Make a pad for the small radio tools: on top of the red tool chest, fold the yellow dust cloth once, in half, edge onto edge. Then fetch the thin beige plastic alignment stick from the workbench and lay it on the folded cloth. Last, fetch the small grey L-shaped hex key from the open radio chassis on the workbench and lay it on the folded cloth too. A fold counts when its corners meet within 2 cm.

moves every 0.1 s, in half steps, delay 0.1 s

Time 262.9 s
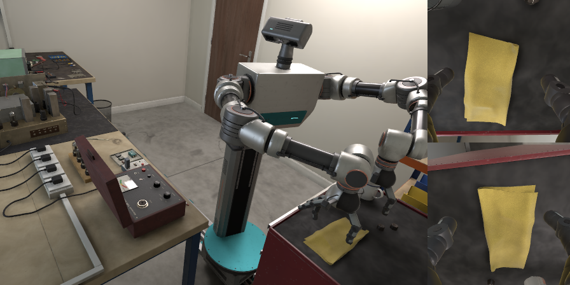C529 R612645405503600497439504579101t500441646i523603629m500560647r477602629e533584436 L659645440503600497561496421101t500560646i523397629m500441647r477398629e704564507

R500502500t500498499 Lt500502500
hold
R500502500t500506499m500499499 L498502499t500493500m500504500
R508516496503500503500t500512500m500493499 L502516491503500503500t500487500m500509500
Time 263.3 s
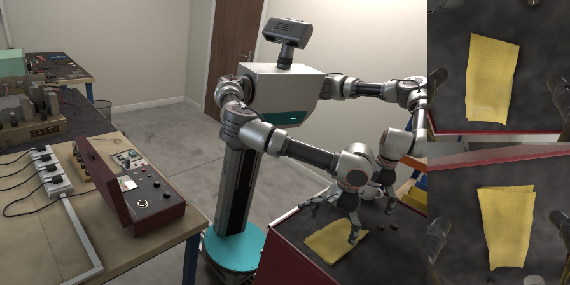C529 R612644405502600497439504579109t500436645i523603629m500563647r477602629e533584436 L659644440503600498561496421109t500564645i523397629m500437646r477398629e704564507

R519532492506500505500m500489500 L504532483506500505500m500513500
R528550487508500506500t500508500m500488500 L508550471508500506500t500492500m500513500
R535560485509500508500t500505500m500488500 L510562462509500508500m500513500
R535564485509500508500t500504500m500488500 L509564463508500509500t500496500m500513500
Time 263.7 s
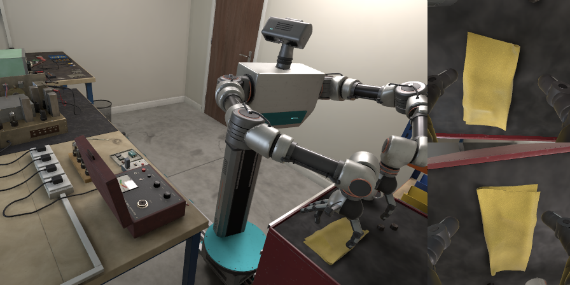C529 R616651404499600501439498579089t500447645i523603629m500553647r477602629e540587436 L660651437499600502561502421086t500553645i523397629m500450646r477398629e702570504

R531560487508500506500t500505500m500488500 L507560469507500508500t500494500m500513501
R521546493505500504500t500507500m500488500 L503548480505500504500t500492500m500512501
R510536498500500503500t500508500m500488500 L500536490502500501500t500491500m500511500
R501532498t500509500m500489500 L500530497t500491500m500505500
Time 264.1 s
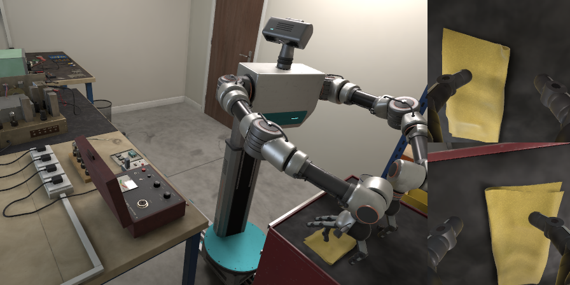C529 R622663401494599509439489579070t500451645i523603629m500539647r477602629e555595439 L661664430494599509561511421066t500548645i523397629m500465647r477398629e696583499

R500530500t500508500m500495500 L500530500t500491500m500504500
R501526498t500510500m500496500 L501528498t500489500m500502500
R501524498t500511500 L500524500t500492500
R500518500t500502500i500499501m500495499r500499501 L500518500t500497499i500501501m500507498r500501501
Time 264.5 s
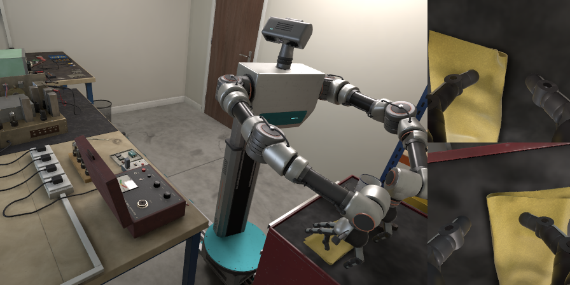C529 R623671401493599508439490579049t500462645i523603629m500529647r477602629e557599440 L661671430494599509561511421047t500536645i523397629m500471647r477398629e695588498

R500512500t500504499i500496504m500490498r500497503 L500512500t500498500i500500501m500501500r500499500
R500506500t500504500i500501500m500501500r500501500 L500506500m500501500
Ri500500499m500499500r500501500 Lt500494499i500502501m500504499r500502502
R500502500t500504500i500501499m500505501r500501499 Lt500491498i500504504m500511497r500505504
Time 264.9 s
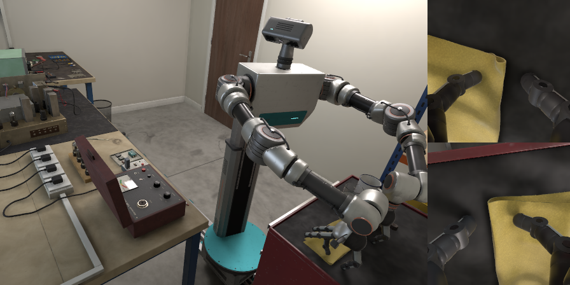C529 R623673401494599508439490579039t500467645i523601630m500523646r477602630e558600440 L661673430494599508561510421042t500534645i523397629m500474646r477397629e695589498

Ri500502498 Lt500497500i500498498m500497500r500499499
Rt500503500i500503497m500500501 Lt500499501m500496502r500498498
R499502502i500502498m500496499 L497500500t500499501m500495502
R497502503t500505499i500499500m500491498r500496503 L496502502m500501501
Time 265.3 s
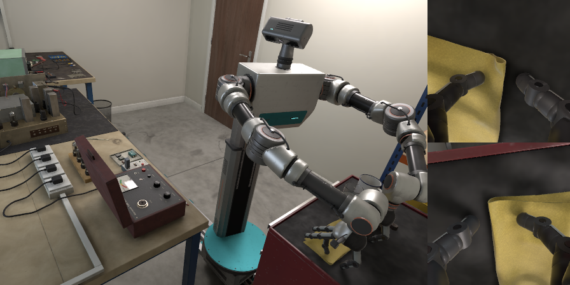C529 R623673401494600508439490579039t500470645i523600631m500527647r477603629e557600440 L661673430494599508561510421036t500529645i523398630m500475646r477398630e695589498

R497502503t500509498i500497503m500486496r500494505 L497502503i500500499m500503500
R497502503t500507498i500494504m500491498r500494505 L497502503t500495499i500503503m500508498r500503502
Rt500508498i500495504m500490497r500494505 Lt500491498i500506505m500513496r500506505
R499500502t500505500i500494504m500496500r500494505 L497502503t500492498i500506505m500510497r500506505
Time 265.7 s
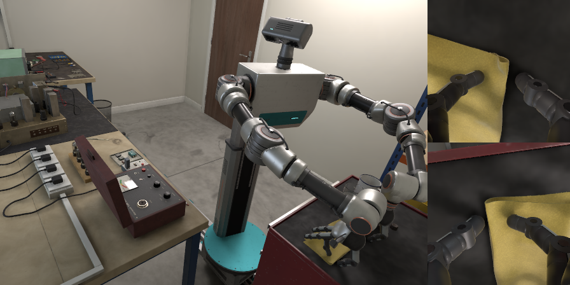C529 R622673401494599508439490579021t500476644i523595635m500515644r477598633e556600440 L660673430494599508561510421032t500527645i523398629m500478646r477399630e695589498

R497500503t500498502i500509492m500505503r500507494 Lt500492498i500506505m500510497r500506505
R497500503t500501502m500504504r500508493 L499500502t500495499i500506505m500504499r500506505
R497500503t500502501i500510492 L497500503t500500502i500494495m500496503r500493494
R497502503t500503501m500498501 Lt500500502m500497504r500492493
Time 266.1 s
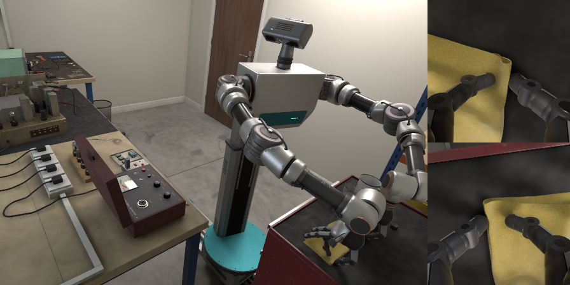C529 R622673402494599508439490579019t500479644i523600631m500516646r477600631e555600439 L660673431494599508561510421010t500518643i523405636m500490643r477406636e695589498

Rt500504500 L499500502t500499502
R497502503t500504500m500495500 L497502503t500497501m500503501
Rt500505500 L497502503t500496500
R496502502t500504500 L497502503t500495500
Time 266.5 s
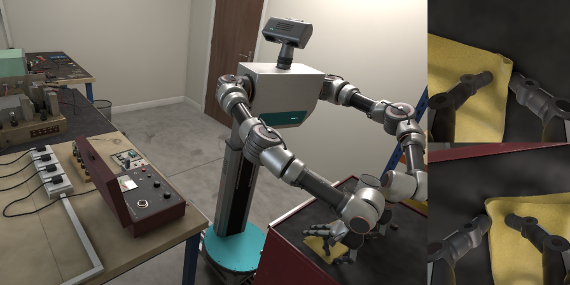C529 R621673403494600508439490579013t500482645i523603629m500513647r477602629e555600439 L660673431494599508561510421013t500518645i523398630m500487647r477398629e696589498

Rt500502500 Lt500499500
Rt500503499i500499501m500494498r500499501 L500502500t500496498i500502502m500507497r500502502
R500502500t500505498i500496504m500489496r500495504 Lt500493497i500506505m500513495r500504504
Rt500508497i500493506m500486494r500494505 Lt500492497m500514494r500506505
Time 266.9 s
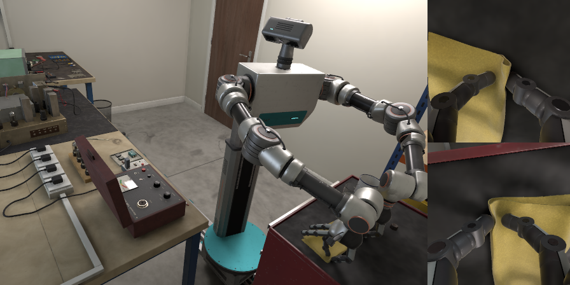C529 R621673403494599508439490579006t500486644i523603629m500509646r477602629e554600439 L659673432494599508561510421006t500514644i523398629m500490646r477398629e696588498

Rt500508497i500493506m500489495r500494505 Li500506505r500506505
Ri500494505r500494505 Lt500493498i500506505r500506505
Ri500493505m500489495r500493505 Li500507505r500507505
Ri500494504r500493504 Li500507505r500507505
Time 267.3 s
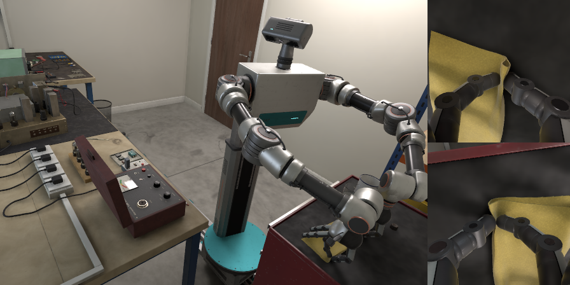C529 R621674403494599508439490579000t500488644i523595636m500505645r477595636e554600439 L659674432494599508561510421000t500512644i523406636m500495645r477405636e696589498

Rr500493504 Lm500511495r500507504
Ri500495503r500493504 Lt500493497i500505503r500507504
Ri500495503r500493504 Li500503502r500506504
Ri500495503r500493504 Li500503501r500506503
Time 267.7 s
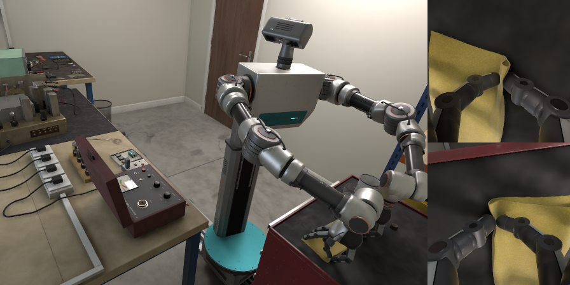C529 R621674403494599508439490579000t500488644i523588640m500505645r477586641e554600439 L659674432494599508561510421000t500512644i523413641m500495645r477414641e696589498

Ri500496502r500494503 Li500502501
Rr500495502 Li500502501r500502501
Ri500497501 Li500504502r500503501
R501498498i500497501 L501498498
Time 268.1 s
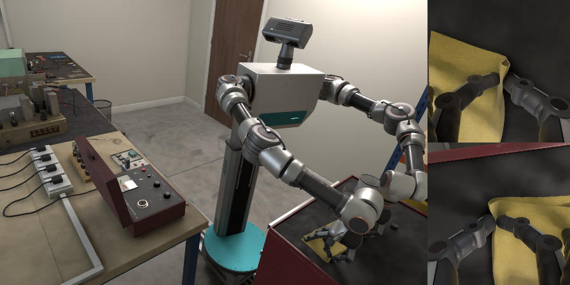C529 R621674403494599508439490579000t500488644i523582643m500505645r477578645e554600439 L659674432494599508561510421000t500512644i523416643m500495645r477419644e696589498

R505490494i500497501 L505490494
R509484489i500496502 L509484489i500503501r500501501
R514484483498500499500 L513484484498500499500
R518488478497500497500i500498501 L516488480497500497500i500503501r500501500
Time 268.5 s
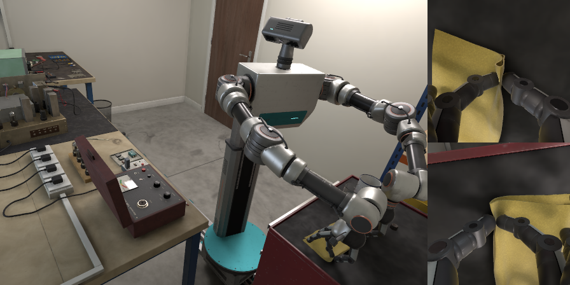C529 R622671401494599508439490579000t500488644i523579645m500505645r477578645e556600439 L661671430494599508561510421000t500512644i523420644m500495645r477421645e695588498

R520494475495500496500 L520494475495500496500
R520500475494500495500 L520500475494500495500
R518504478494500495500 L518504478494500495500
R514506483 L515506481
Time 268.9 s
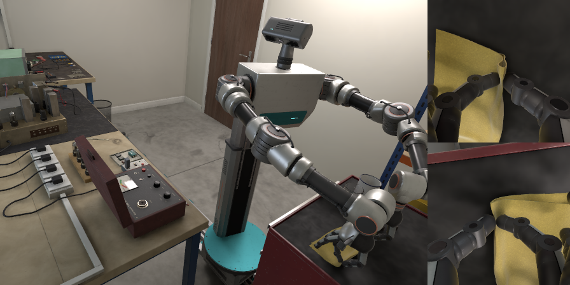C529 R626670396497600505439494579000t500488644i523577645m500505645r477578645e562599441 L665670425497600505561506421000t500512644i523422645m500495645r477423645e694588497

R513508484 L513508484
R512508489 L509508489
R505506494 L505506494
R501502498
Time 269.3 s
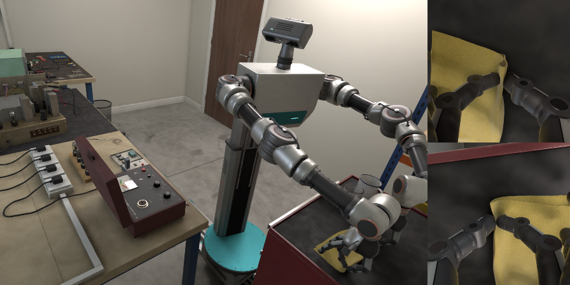C529 R629672393497600504439495579000t500488644i523577645m500505645r477578645e568601444 L667672421497600504561505421000t500512644i523422645m500495645r477423645e691591496

hold
hold
hold
hold
hold
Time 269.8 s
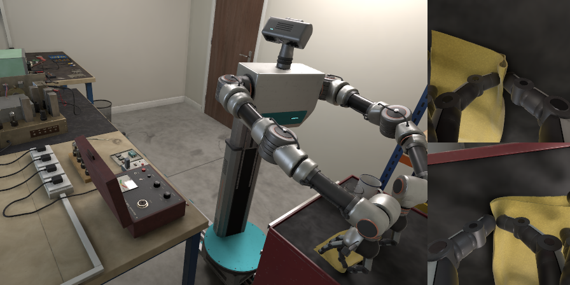C529 R629672393497600504439496579000t500488644i523577645m500505645r477578645e568601444 L667672421498600504561504421000t500512644i523422645m500495645r477423645e691591496

hold
hold
hold
hold
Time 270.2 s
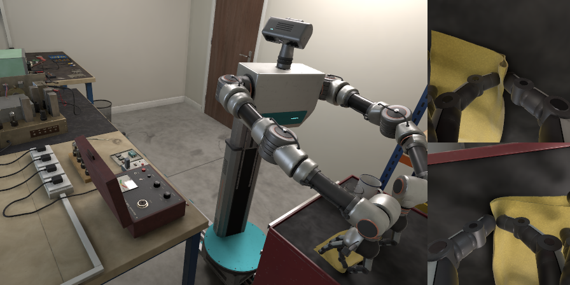C529 R629672393497600504439496579000t500488644i523577645m500505645r477578645e568601444 L667672421498600504561504421000t500512644i523422645m500495645r477423645e691591496

hold
hold
hold
hold
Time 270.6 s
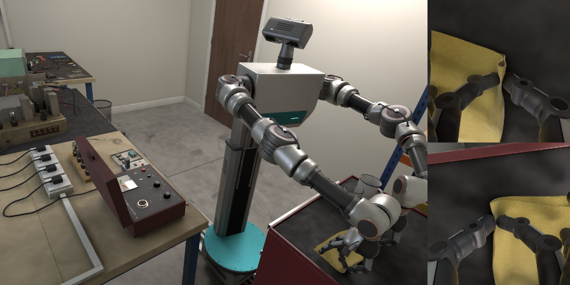C529 R629672393497600504439496579000t500488644i523577645m500505645r477578645e568601444 L667672421498600504561504421000t500512644i523422645m500495645r477423645e691591496

hold
hold
hold
hold
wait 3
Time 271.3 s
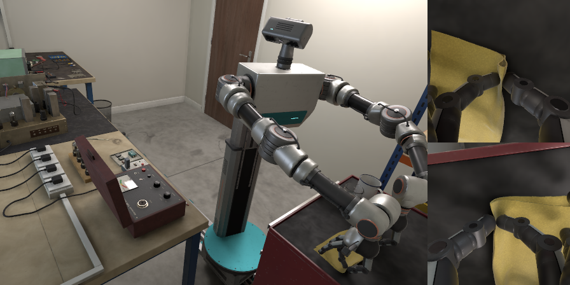C529 R629672393497600504439496579000t500488644i523577645m500505645r477578645e568601444 L667672421498600504561504421000t500512644i523422645m500495645r477423645e691591496

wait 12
R499484502 L497484503
R496468505 L496468505
R494454508 L495454506
R491446511 L491446511
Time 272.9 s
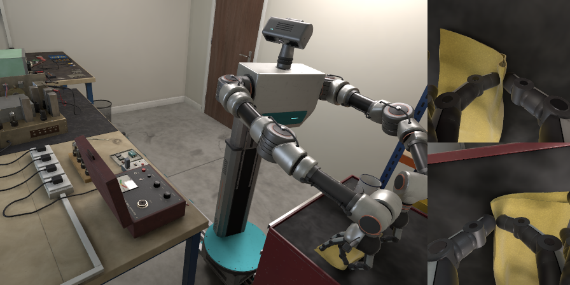C529 R628666393497600503439496579000t500488644i523577645m500505645r477578645e565597442 L667666422498600503561504421000t500512644i523422645m500495645r477423645e693586497

R489444514500500500500 L489442514
R485442519498500499500 L485442519498500499500
R479440527498500499500 L479440527e514446514
R472438534497500497500 L472440534497500497500e516442518
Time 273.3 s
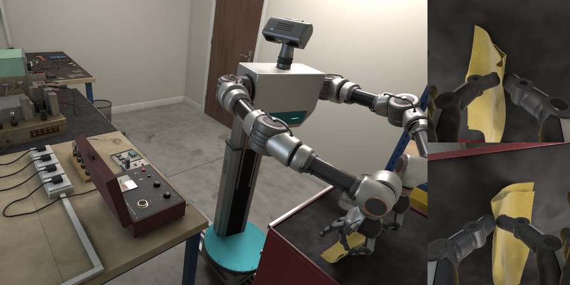C529 R625653398498600502439498579000t500488644i523577645m500505645r477578645e554589438 L663653427498600502561503421000t500512644i523422645m500495645r477423645e697576500

R466442542 L466444542e517446521
R461450548500500497500 L462450547498500499500
R459462551 L460460553
R456474555 L456474555
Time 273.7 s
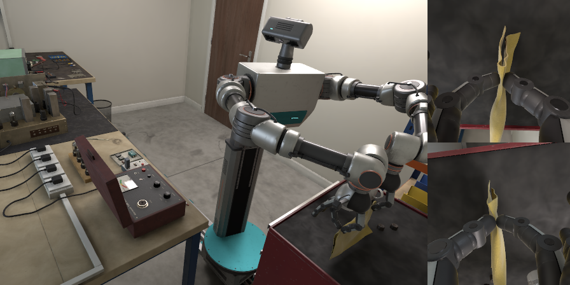C529 R617642408500600499439501579000t500488644i523577645m500505645r477578645e538582436 L655642437500600499561499421000t500512644i523422645m500495645r477423645e700565505

R456484555e442480499 L457484553
R459492551e449488500 L459492551
R461498551e453498501 L460496550
R464500548e458498502 L462500547
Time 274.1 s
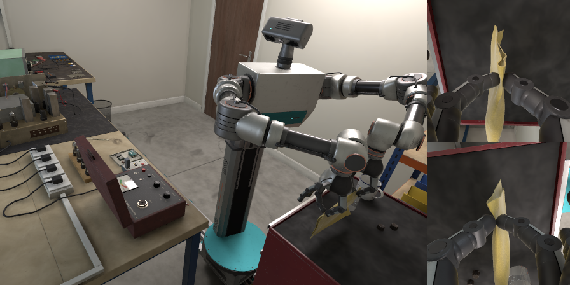C529 R609639418500600499439501579000t500488644i523577645m500505645r477578645e529580436 L647639447500600499561499421000t500512644i523422645m500495645r477423645e701560507

R469500539 L469502539
R476500530 L476500530
R487502516 L486500517
hold
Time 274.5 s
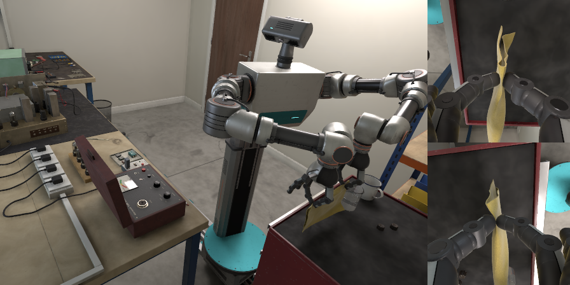C529 R603639426500600500439501579000t500488644i523577645m500505645r477578645e520580436 L641639455500600500561500421000t500512644i523422645m500495645r477423645e701557507

hold
hold
hold
hold
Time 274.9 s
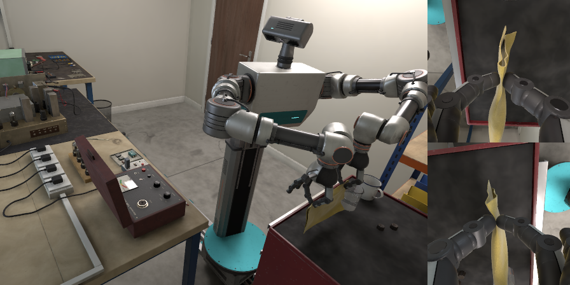C529 R603640426500600500439500579000t500488644i523577645m500505645r477578645e520580436 L641639455500600500561500421000t500512644i523422645m500495645r477423645e701557507

hold
hold
hold
hold
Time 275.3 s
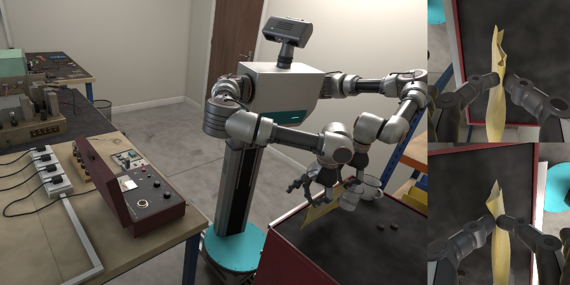C529 R603640427500600500439500579000t500488644i523577645m500505645r477578645e520580436 L641639455500600500561500421000t500512644i523422645m500495645r477423645e701557507

hold
hold
hold
hold
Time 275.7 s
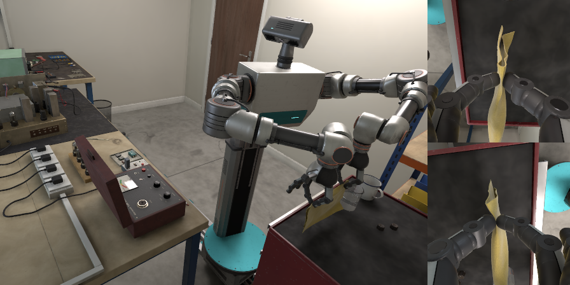C529 R603640426500600500439500579000t500488644i523577645m500505645r477578645e520580436 L641639455500600500561500421000t500512644i523422645m500495645r477423645e701557507

hold
hold
hold
hold
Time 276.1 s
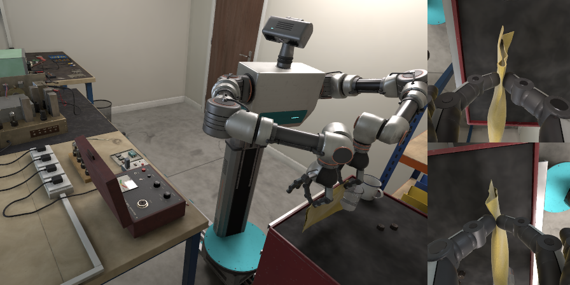C529 R603640426500600500439500579000t500488644i523577645m500505645r477578645e520580436 L641639455500600500561500421000t500512644i523422645m500495645r477423645e701557507

hold
hold
hold
hold
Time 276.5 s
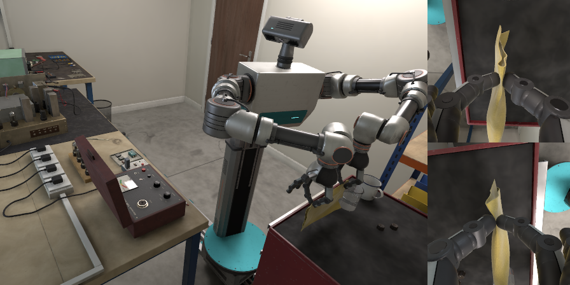C529 R603640426500600500439500579000t500488644i523577645m500505645r477578645e520580436 L641639455500600500561500421000t500512644i523422645m500495645r477423645e701557507

hold
hold
hold
hold
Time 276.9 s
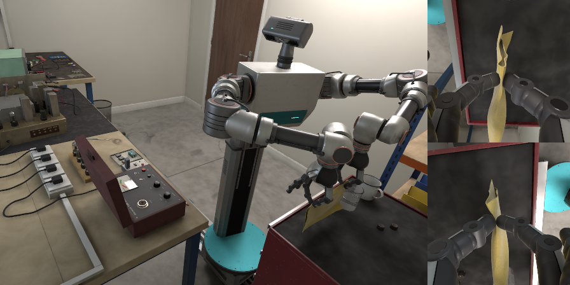C529 R603640426500600500439500579000t500488644i523577645m500505645r477578645e520580436 L641639455500600500561500421000t500512644i523422645m500495645r477423645e701557507

hold
hold
hold
hold
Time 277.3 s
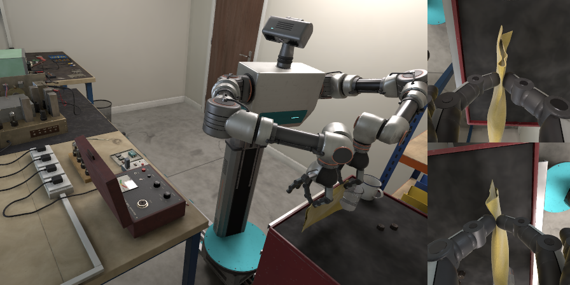C529 R603640426500600500439500579000t500488644i523577645m500505645r477578645e520580436 L641639455500600500561500421000t500512644i523422645m500495645r477423645e701557507

hold
hold
hold
hold
hold
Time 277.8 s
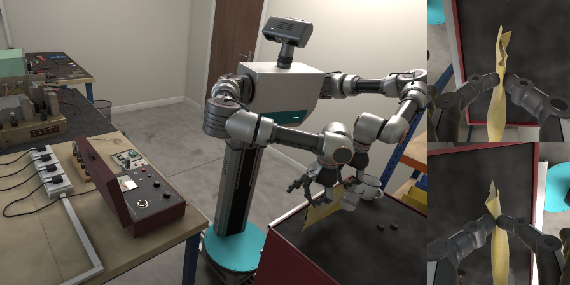C529 R603640426500600500439500579000t500488644i523577645m500505645r477578645e520580436 L641639455500600500561500421000t500512644i523422645m500495645r477423645e701557507

hold
hold
hold
hold
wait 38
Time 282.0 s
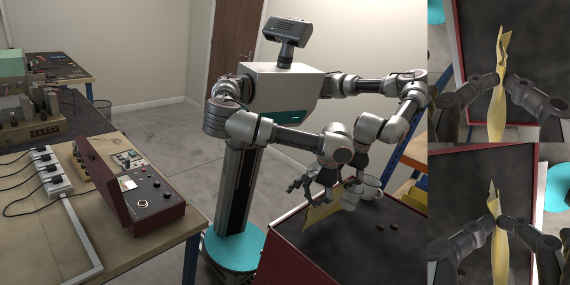C529 R603640426500600500439500579000t500488644i523577645m500505645r477578645e520580436 L641639455500600500561500421000t500512644i523422645m500495645r477423645e701557507

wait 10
R489500514 L490500512
R476502530 L477502528
R462502547 L462502547
R452502559 L451502561
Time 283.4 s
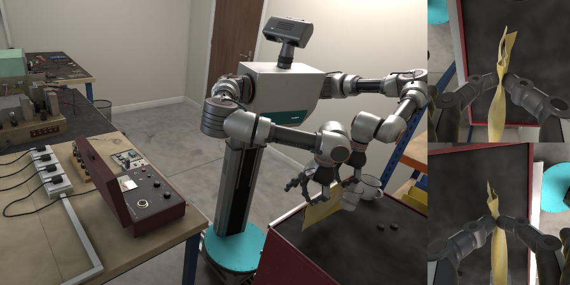C529 R599640431500600500439500579000t500488644i523577645m500505645r477578645e515580437 L638640460500600500561500421000t500512644i523422645m500495645r477423645e700556508

R449504564 L447504565
R450508562 L450508562
R459518551 L461518551e477488494
R470528540e474506507 L470528540e475496490
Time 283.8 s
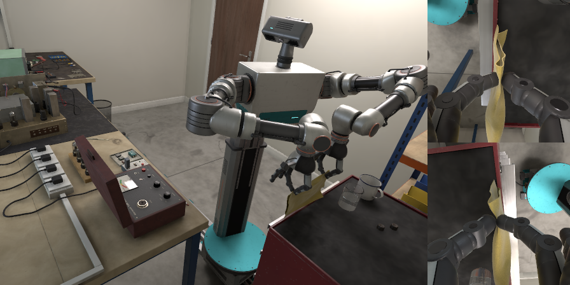C529 R590641443501600500439501579000t500488644i523577645m500505645r477578645e506580439 L628641472500600500561500421000t500512644i523422645m500495645r477423645e697553507

R477536528 L479536527e483510486
R486540517 L487542516e488520483
R499544502 L499544502
R510542488 L510540490
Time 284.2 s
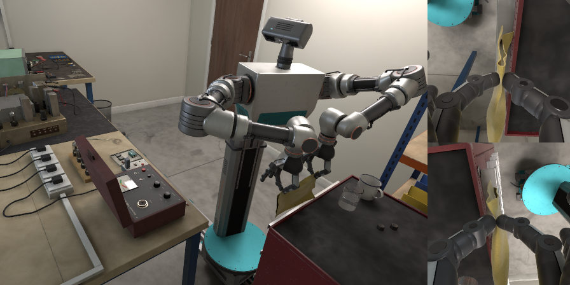C529 R584650450500600500439500579000t500488644i523577645m500505645r477578645e503584440 L623650479500600500561500421000t500512644i523422645m500495645r477423645e693556503

R523530472 L521528473
R530516463 L531516461
R534510458 L537512458
R535510456 L535512456
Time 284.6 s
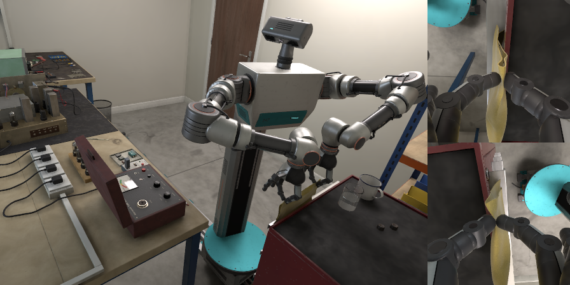C529 R588655445500600501439499579000t500488644i523577645m500505645r477578645e506586439 L627655473500600501561500421000t500512644i523422645m500495645r477423645e695560503

R535516456500500500500 L534514455500500500500
R536520455502500501500 L536518455502500501500
R538522453502500501500 L538524453503500503500
R539524452502500501500 L539524452
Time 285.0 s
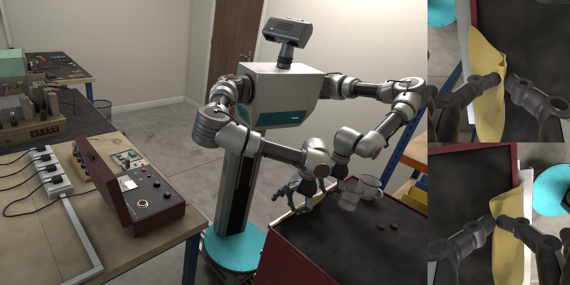C529 R597659433499600502439498579000t500488644i523577645m500505645r477578645e517590437 L636659462499600502561502421000t500512644i523422645m500495645r477423645e699567503

R538524453500500503500 L538524453502500501500
R536522452500500503500 L536522455502500501500
R536520452 L538520453
R538520453 L537520450
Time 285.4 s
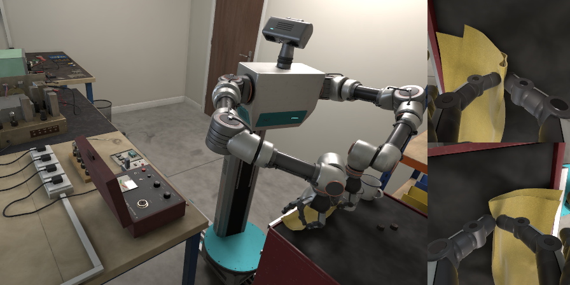C529 R605664423497600504439495579000t500488644i523577645m500505645r477578645e528593436 L644664452498600504561505421000t500512644i523422645m500495645r477423645e700574502

R539518452 L537520450
R539518452 L538518453
R538518453 L538516453
R536516455 L535516454
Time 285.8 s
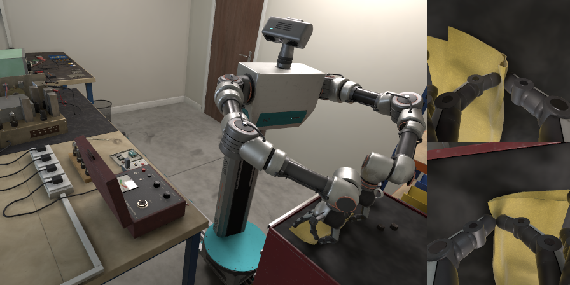C529 R614669412497600504439495579000t500488644i523577645m500505645r477578645e540597436 L652668441497600504561505421000t500512644i523422645m500495645r477423645e699580500

R531510461 L531512461
R526508467 L526508467
R524506470 L521506471
R523504472 L521504471
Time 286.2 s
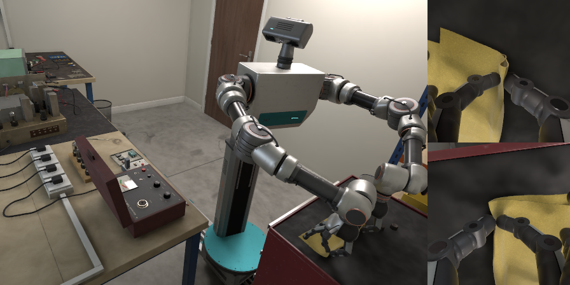C529 R621671403497600504439495579000t500488644i523577645m500505645r477578645e550599438 L659671432497600504561505421000t500512644i523422645m500495645r477423645e697585499

R521504473 L523504472
R519504477 L519506477
R511502486 L511502486
R504500495 L504500495
